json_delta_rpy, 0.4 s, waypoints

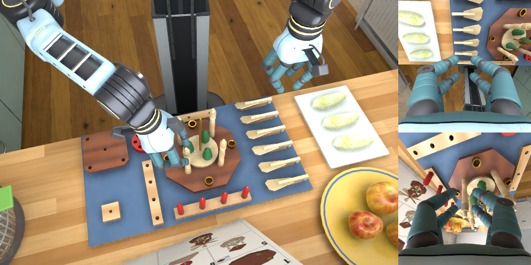R 579 -30 137, 2 34 -94, -99 10 1, 26, tips 19 -21 131, 19 21 131, -19 21 131, -19 -22 131. L 470 212 230, 0 0 -100, 18 -98 1, 20, tips 19 18 131, 19 -18 131, -19 -17 131, -19 18 131. Base. Camera 886 -4 738, -51 4 -86, 8 100 0

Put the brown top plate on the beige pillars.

{"right": {"position": {"x": 0.3, "y": -7.1, "z": 38.7}, "grip": 0.24, "thumb": {"thumb_x": 0.0, "thumb_y": -0.7, "thumb_z": 0.1}, "index": {"index_x": 0.0, "index_y": 0.1, "index_z": -0.1}, "middle": {"middle_x": 0.0, "middle_y": 0.1, "middle_z": -0.1}, "ring": {"ring_x": 0.0, "ring_y": -0.6, "ring_z": -0.1}}, "left": {"position": {"x": 0.0, "y": -0.2, "z": 0.1}, "thumb": {"thumb_x": 0.0, "thumb_y": 0.5, "thumb_z": 0.1}, "index": {"index_x": 0.0, "index_y": -0.4, "index_z": 0.1}, "middle": {"middle_x": 0.0, "middle_y": -0.4, "middle_z": 0.1}, "ring": {"ring_x": 0.0, "ring_y": 0.4, "ring_z": 0.1}}}
